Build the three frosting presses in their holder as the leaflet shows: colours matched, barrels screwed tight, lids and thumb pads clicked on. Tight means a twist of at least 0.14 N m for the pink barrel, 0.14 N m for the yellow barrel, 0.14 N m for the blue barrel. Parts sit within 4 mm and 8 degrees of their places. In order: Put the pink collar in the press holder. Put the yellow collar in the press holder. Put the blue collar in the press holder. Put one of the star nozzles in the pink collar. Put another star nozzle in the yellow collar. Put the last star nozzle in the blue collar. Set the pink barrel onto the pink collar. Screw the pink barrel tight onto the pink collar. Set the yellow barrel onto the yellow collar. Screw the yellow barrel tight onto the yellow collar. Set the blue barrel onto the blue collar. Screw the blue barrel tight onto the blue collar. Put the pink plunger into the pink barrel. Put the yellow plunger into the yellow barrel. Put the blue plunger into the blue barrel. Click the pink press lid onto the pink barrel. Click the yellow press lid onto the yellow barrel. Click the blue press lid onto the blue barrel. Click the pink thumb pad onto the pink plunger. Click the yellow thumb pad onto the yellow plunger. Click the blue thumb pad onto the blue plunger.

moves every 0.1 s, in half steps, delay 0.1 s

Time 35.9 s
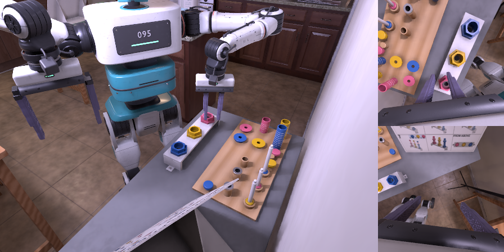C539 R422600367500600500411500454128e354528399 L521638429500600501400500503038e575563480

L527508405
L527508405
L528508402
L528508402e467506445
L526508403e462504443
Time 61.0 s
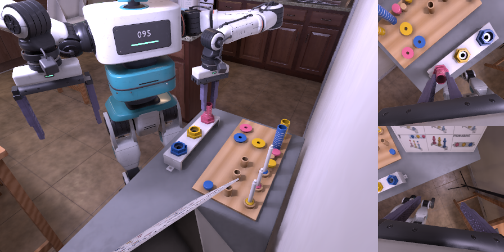C539 R422600367500600500411500454128e354528399 L518634440500600500407500462030e577560486

L500504500499608498500e498500497
L500504500499606498500
L502504499499606498500
L503504501500608500500
L503504501500608500500
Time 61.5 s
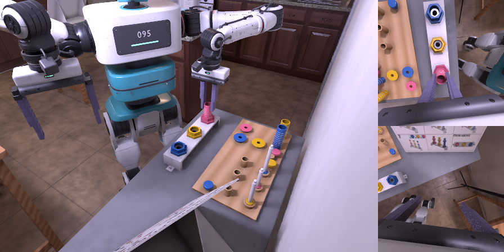C539 R422600367500600500411500454128e354528399 L518634440500600500418500558030e577562486

L500504500499606498500e502500499
L500504500499606498500
L502504499499608498500
L502504499500608500500
L502504499500606500500e500504500
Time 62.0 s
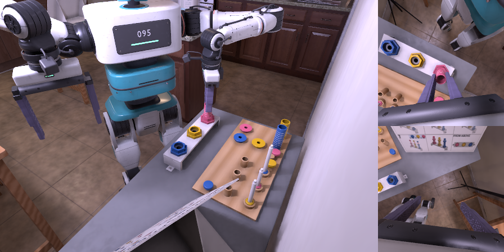C539 R422600367500600500411500454128e354528399 L518634440500600501505499600030e577563486

L502502499497606499500
L502502499497606499500
L502502499500606500500e500500500
L501502497500608500500
L501502497497608499500
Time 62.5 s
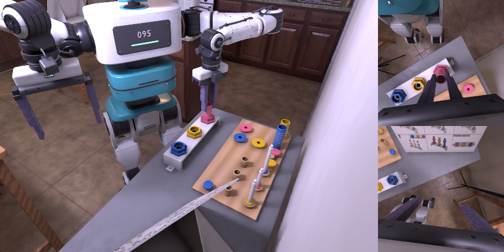C539 R422600367500600500411500454128e354528399 L518634440500600501587500550030e577564486

L502502499498606501500e499502503
L501502497498606501500
L501502497498606501500
L501502497498600501500
L499502498498564501500
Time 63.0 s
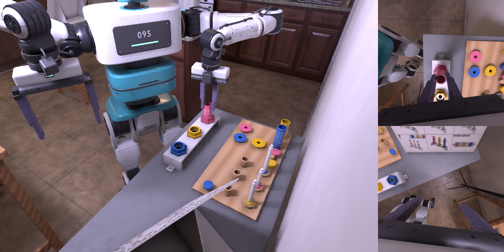C539 R422600367500600500411500454128e354529399 L518634440500600500589500454030e577565486

hold
hold
hold
L499502498500500500515
L499502498500500500514
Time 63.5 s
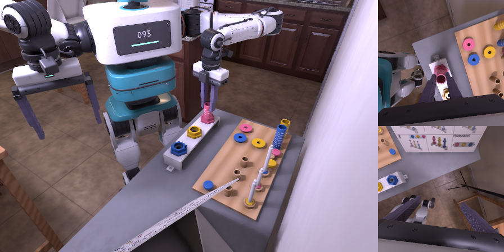C539 R422600367500600500411500454128e354529399 L518634440500600500572500431030e577565486

hold
hold
L500504500498492501500e500492504
L500510500498476501500e498498501
L500512500500450500500e499502498
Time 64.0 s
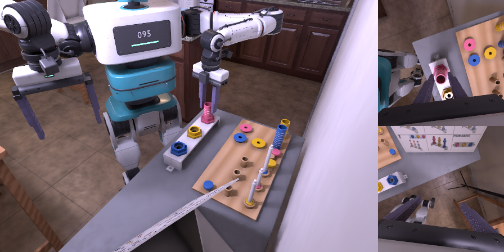C539 R422600367500600500411500454128e354528399 L518635440500600500576500435044e577565486

L500508500500420500500
L502500499500400500500
L500498500500394500500
L500500500500394500500
L500502500500394500500e499494498
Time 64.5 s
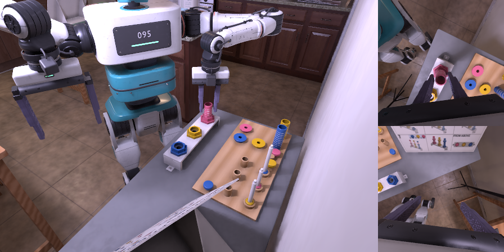C539 R422600367500600500411500454128e354529399 L518636440500600500599500512044e577565486

L500500500500394500500
L500500500500394500500
L500500500500394500500
L500500500500394500500e501494502
L500500500500394500500
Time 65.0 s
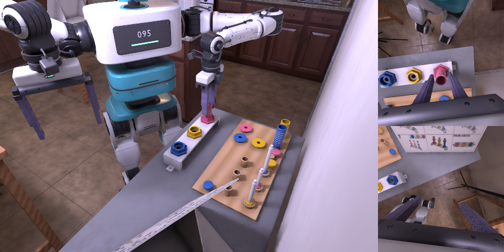C539 R422600367500600500411500454128e354528399 L518636440500600500543500590044e577565485

L500500500500394500500
L500500500500394500500
L500500500500394500500e500494500
L500500500500394500500
L500500500501394502500
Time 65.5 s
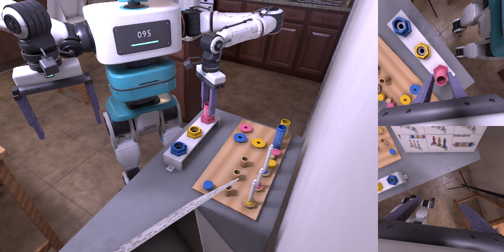C539 R422600367500600500411500454128e354528399 L518636440500600500446500584044e577564486

L500500500501394502500
L500500500500394500500e501494502
L500500500500394500500
L500500500500394500500
L500500500500394500500
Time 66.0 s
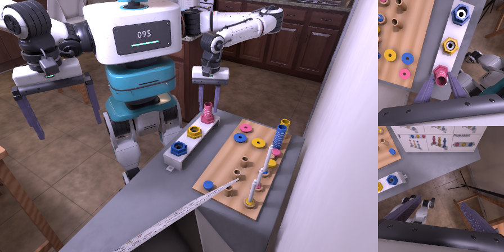C539 R422600367500600500411500454128e354528399 L518636440500600500400500500044e577563486

L500500500500394500500e500494500
L500500500500394500500
L500500500501394502500
L500500500501394502500
L500500500500394500500e500492500
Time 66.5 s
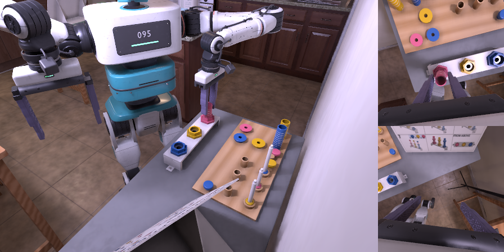C539 R422600367500600500411500454128e354529399 L518636440500600500447500415044e577563486

L498500501500394500500
L498500501498394501500
L500500500500418500500
L502500499500462500500
hold
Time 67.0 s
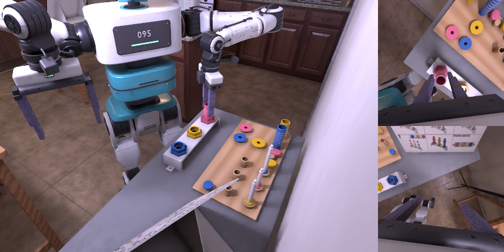C539 R422600367500600500411500454128e354528399 L518636440500600500530500405044e577562486

hold
L498500501500500500460
L500500500500500500460
L500500500500500500460
L500500500500500500469
hold
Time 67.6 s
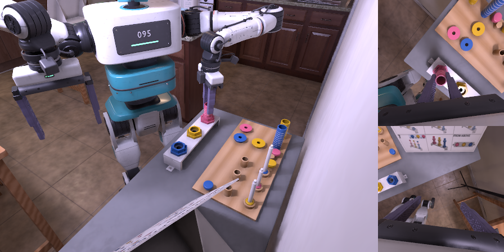C539 R422600367500600500411500454128e354528399 L518636440500600500531500405031e577562486

hold
L500502500500510500500
L500504500500524500500
L500504500500550500500
L500504500500582500500e501498502
L500504500500600500500
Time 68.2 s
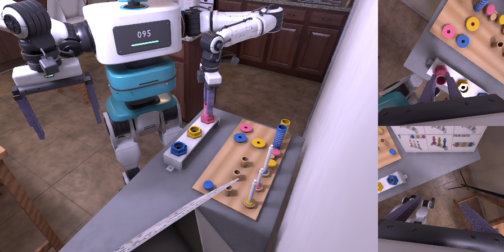C539 R422600367500600500411500454128e354528399 L518636440500600500512500401030e577563486

L500504500500606500500
L500504500500608500500
L500504500500608500500e500500500
L500504500500606500500
L500504500500606500500
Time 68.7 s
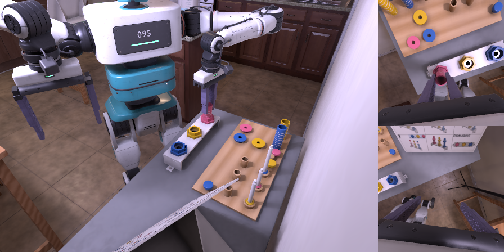C539 R422600367500600500411500454128e354528399 L518637440500600500424500435030e577563486

L500504500500608500500
L500504500500608500500e499500498
L500502500499608498500
L500502500499608498500
L502502499500608500500
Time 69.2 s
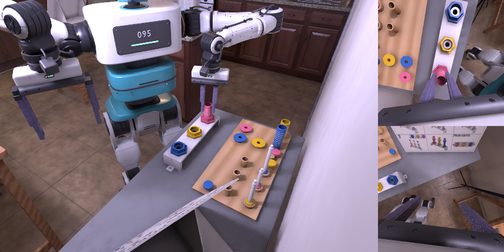C539 R422600367500600500411500454128e354529399 L518637440500600500402500520030e577563486

L502502499500606500500e501500502
L502502499498606501500
L500502500498606501500
L499502498499606498500
L499502498499606498500e501500497
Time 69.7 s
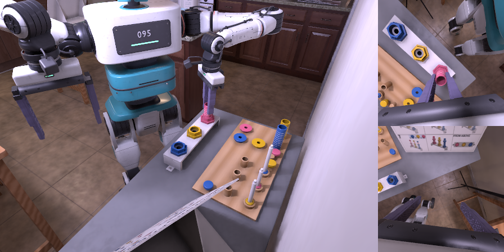C539 R422600367500600500411500454128e354528399 L518637440499600500474499597030e577564486

L502502499500606500500
L502502499498606501500
L502502499498608501500e500498504
L502502499500608500500
L499502498499606498500
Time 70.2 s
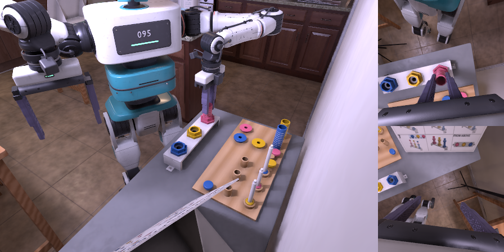C539 R422600367500600500411500454128e354528399 L518637440500600500569500573030e577565486

L500502500499606498500
L502502499500606500500
L502502499500606500500e503498505
L502500499500606500500
L502500499500606500500
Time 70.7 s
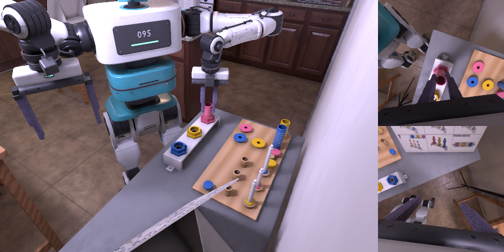C539 R422600367500600500411500454128e354528399 L518637440500600500600500491030e577565486

L502500499500582500500
L500500500499540498500
hold
hold
hold
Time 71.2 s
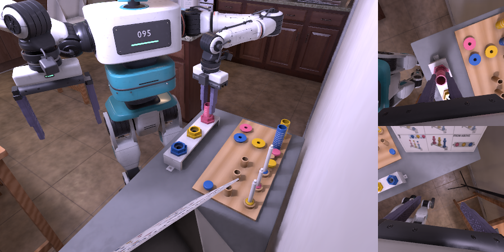C539 R422600367500600500411500454128e354528399 L518637440500600500572500430030e577566485

L502500499500500500515
L502500499500500500514
hold
hold
hold
hold
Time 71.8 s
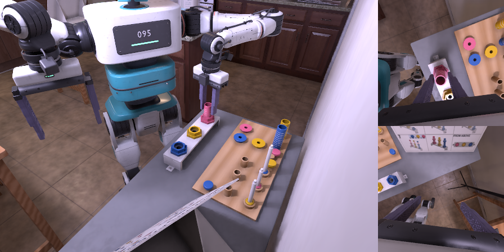C539 R422600367500600500411500454128e354528399 L518637440500600500572500430044e577566486

L498500501500476500500
L500500500500432500500e500494500
L500500500500402500500
L500500500500392500500
L500500500500390500500e500494500
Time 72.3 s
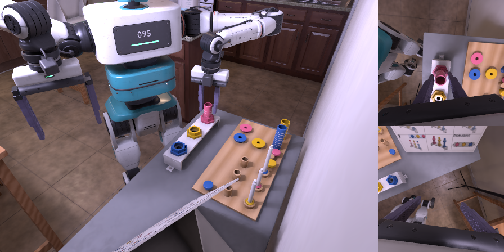C539 R422600367500600500411500454128e354528399 L518637440501600500597499477044e577565485

L500502500498390501500
L500500500498392501500
L500500500501392502500
L500500500501390502500e500498500
L500500500500390500500
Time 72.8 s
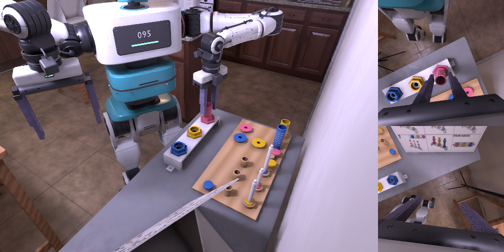C539 R422600367500600500411500454128e354529399 L518637440500600500569500572044e577565486

L498500501500392500500
L498500501500392500500e499496498
L500500500500392500500
L500500500500392500500
L500500500501390502500e496496498
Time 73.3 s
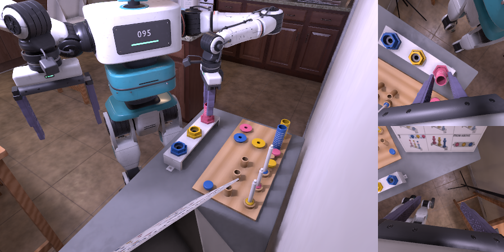C539 R422600367500600500411500454128e354528399 L518637440500600500473500596044e577564486

L500500500501390502500
L500500500500392500500
L500500500500392500500
L500500500501392502500e496494498
L502500499501390502500
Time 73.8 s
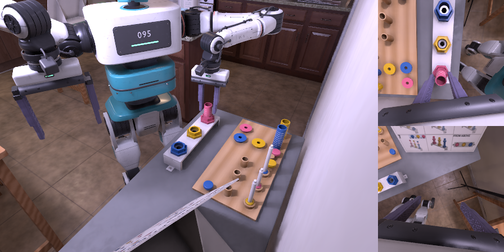C539 R422600367500600500411500454128e354529399 L518637440500600500403500526044e577564486

L502500499500390500500
L500500500500392500500
L498500501500392500500e498492497
L500500500501392502500
L500500500501392502500
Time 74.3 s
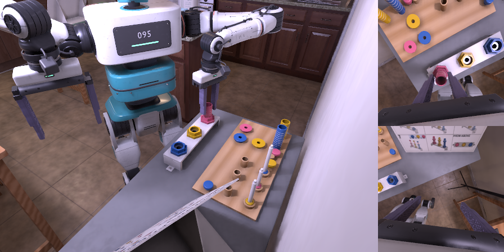C539 R422600367500600500411500454128e354529399 L518637440500600500421500438044e577563486

L500500500500390500500
L500500500500390500500
L500500500498392501500e499492503
L500500500500416500500
L500500500500460500500
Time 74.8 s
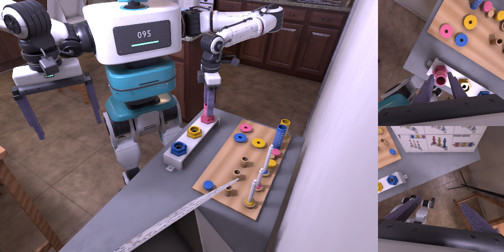C539 R422600367500600500411500454128e354528399 L518637440500600500521500402044e577562486

L500500500500490500500
hold
L500500500500500500460
L500500500500500500460
L500500500500502500460
hold
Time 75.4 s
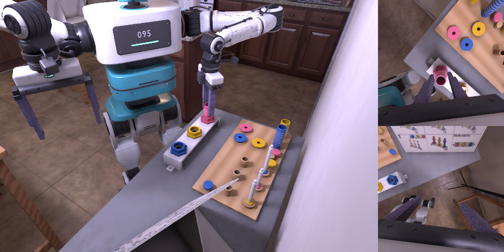C539 R422600367500600500411500454128e354528399 L518637440500600500531500405043e577562486

L499500498500500500490
L499500498500500500490
L500502500498508501490
L500502500498524501500
L499504498500550500500
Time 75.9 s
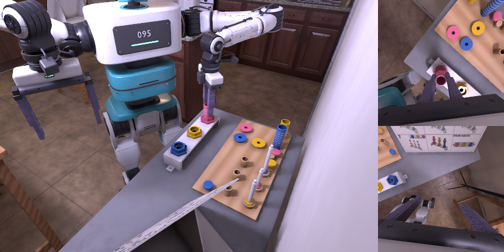C539 R422600367500600500411500454128e354528399 L518637440500600500530500404030e577562486

L499504498500580500500
L500504500500600500500
L500504500500606500500e500502500
L500504500500608500500
L500504500500608500500
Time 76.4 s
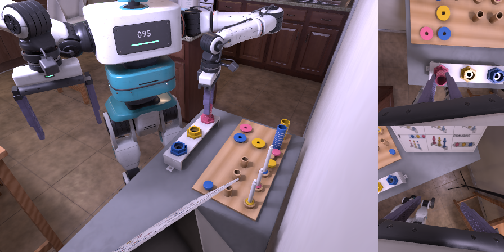C539 R422600367500600500411500454128e354528399 L518637440500600500456500410030e577563486

L500504500500608500500e500502500
L500504500500608500500
L500502500500606500500
L500502500500606500500e500500500
L500502500500608500500
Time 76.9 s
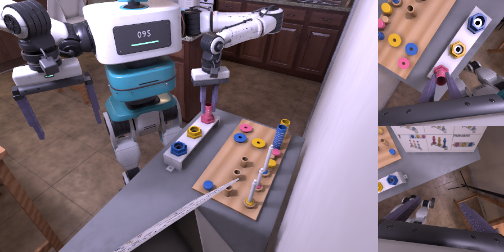C539 R422600367500600500411500454128e354528399 L518637440500600500400500490030e577564486

L500502500500606500500
L502502499500606500500
L502502499500606500500e500496500
L502502499497606499500
L502502499497606499500
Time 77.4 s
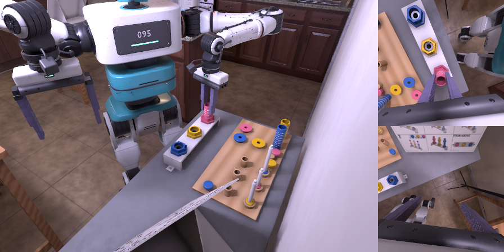C539 R422600367500600500411500454128e354528399 L518637440499600501439499579030e577564486

L502502499499606498500
L502502499499606498500
L502502499499608498500e499498498
L502502499500608500500
L502502499500606500500
